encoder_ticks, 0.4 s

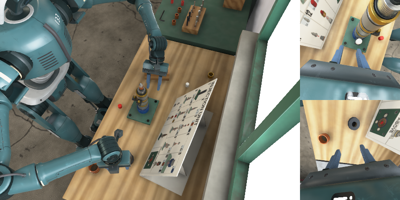R joints 80 54 -92 100 -98 81 -67, 460 -267 126, 0 0 -100, 91 41 0, 60. L joints 66 52 -84 103 -90 57 -38, 450 144 100, 6 -48 -88, -99 -12 0, 40. Torso joints 405. Base. Camera 682 -443 1032, -20 47 -86, 93 36 -2
2957,2665,997,3191,935,2967,1286,60,2795,2641,1093,3219,1023,2694,1615,40,405,0,0,2048

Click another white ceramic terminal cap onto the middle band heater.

2958,2665,997,3191,935,2968,1287,60,2816,2617,1098,3047,1010,2732,1645,40,405,0,0,2048
